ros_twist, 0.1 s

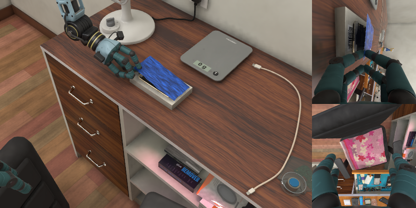R 533 12 306, 0 0 -100, 0 100 0, 112, tips 19 -66 131, 19 66 131, -19 66 131, -19 -66 131. L 310 555 57, 90 18 -40, 40 8 91, 0, tips 19 8 129, 19 -5 129, -19 -5 128, -19 5 128. Camera 860 32 786, -43 49 -76, 75 67 1

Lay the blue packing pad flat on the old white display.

right_twist: {linear: {x: 0.000, y: 0.000, z: 0.000}, angular: {x: 0.00, y: 0.00, z: 0.00}}
right_gripper: {position: 0.112}
right_thumb: {thumb_x: 0.000, thumb_y: 0.000, thumb_z: 0.000}
right_index: {index_x: 0.000, index_y: 0.000, index_z: 0.000}
right_middle: {middle_x: 0.000, middle_y: 0.000, middle_z: 0.000}
right_ring: {ring_x: 0.000, ring_y: 0.000, ring_z: 0.000}
left_twist: {linear: {x: 0.004, y: -0.002, z: -0.015}, angular: {x: 0.02, y: 0.07, z: -0.02}}
left_gripper: {position: 0.000}
left_thumb: {thumb_x: 0.000, thumb_y: 0.000, thumb_z: 0.000}
left_index: {index_x: 0.000, index_y: 0.000, index_z: 0.000}
left_middle: {middle_x: 0.000, middle_y: 0.000, middle_z: 0.000}
left_ring: {ring_x: 0.000, ring_y: 0.000, ring_z: 0.000}
